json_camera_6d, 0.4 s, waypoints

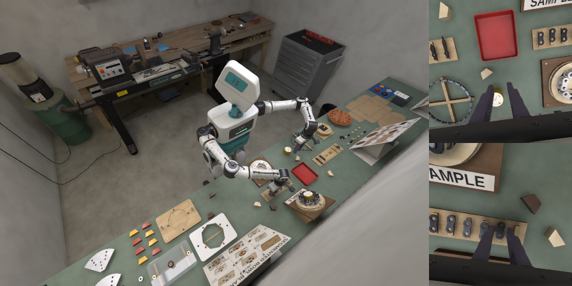R 399 342 1254, 1 62 79, -83 44 -33, 30. L 600 54 1330, 0 61 79, -84 43 -33, 32. Base. Camera 2095, -1 -61 -79
{"right": {"position": [0.399, 0.342, 1.254], "rotation": [0.554, 0.653, -0.517, -0.832, 0.442, -0.334], "gripper": 0.030}, "left": {"position": [0.600, 0.054, 1.330], "rotation": [0.545, 0.662, -0.514, -0.838, 0.433, -0.331], "gripper": 0.032}, "base": [0.000, 0.000, 0.000]}

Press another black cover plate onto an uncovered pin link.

{"right": {"position": [0.398, 0.344, 1.256], "rotation": [0.554, 0.652, -0.518, -0.833, 0.442, -0.334], "gripper": 0.030}, "left": {"position": [0.600, 0.054, 1.328], "rotation": [0.545, 0.663, -0.514, -0.839, 0.433, -0.330], "gripper": 0.032}, "base": [0.000, 0.000, 0.000]}
